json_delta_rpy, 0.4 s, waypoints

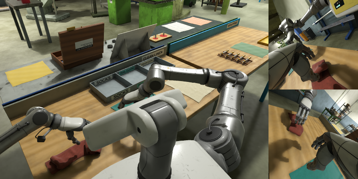R 512 -151 113, 0 0 -100, 61 79 0, 59, tips 12 13 134, 25 88 136, 7 88 135, -12 89 131. L 486 86 79, -5 -28 -96, 23 93 -28, 64, tips 12 -11 134, 25 -91 135, 6 -91 135, -11 -92 131. Base. Camera -125 123 755, 74 -34 -58, -43 -90 -1

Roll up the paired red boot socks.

{"right": {"position": {"x": 0.0, "y": -0.6, "z": 0.0}, "thumb": {"thumb_x": -0.2, "thumb_y": -0.2, "thumb_z": 0.0}, "index": {"index_x": 0.0, "index_y": 0.2, "index_z": 0.0}, "middle": {"middle_x": 0.0, "middle_y": 0.4, "middle_z": 0.0}, "ring": {"ring_x": 0.0, "ring_y": 0.2, "ring_z": 0.0}}, "left": {"position": {"x": -7.3, "y": -24.5, "z": 3.3}, "rotation": {"roll": 15.9, "pitch": -3.1, "yaw": -4.7}, "thumb": {"thumb_x": 0.4, "thumb_y": 0.3, "thumb_z": 0.0}, "index": {"index_x": 0.0, "index_y": -0.2, "index_z": 0.0}, "middle": {"middle_x": 0.0, "middle_y": -0.1, "middle_z": 0.0}, "ring": {"ring_x": 0.0, "ring_y": -0.2, "ring_z": 0.0}}, "base": {"forward": 0.0, "left": 0.2, "turn_left": 0.0}}
